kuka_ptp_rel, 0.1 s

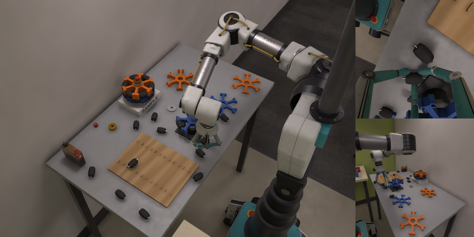R joints 97 17 -107 117 -100 89 -78, 366 -23 816, 13 -23 -97, 99 0 13, 26, tips 0 -19 199, 15 7 199, -20 11 199. Torso joints 304. Base. Camera 15 735 1931, 35 -55 -76, -84 -54 0

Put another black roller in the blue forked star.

PTP_REL {A1 0.45, A2 -0.01, A3 0.43, A4 0.39, A5 0.58, A6 0.31, A7 -0.02}
GRIP(11.5)
